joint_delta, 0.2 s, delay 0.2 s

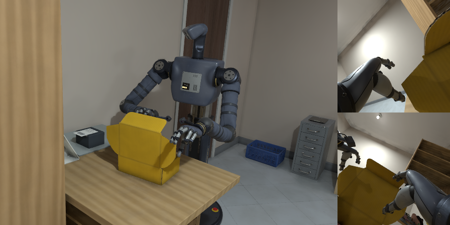R joints 30 32 -62 113 -60 -50 91, 577 -41 218, 89 22 -41, 40 10 91, 90, tips 15 -6 125, 24 99 126, 6 99 125, -10 40 66, -22 39 59. L joints 29 12 -7 88 9 -30 11, 745 227 223, 75 -11 -65, -65 -3 -76, 90, tips 15 6 125, 24 -99 126, 7 -99 125, -10 -40 66, -21 -39 59. Torso joints 724. Base. Camera 1723 668 661, -86 -43 -27, -46 88 7

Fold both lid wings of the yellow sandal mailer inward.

R507536530523577495473499t500500500i500500500m500500500r500500500l500500500 L488498503508496519500499t500500500m500500500r500500500l501500499 B500500500
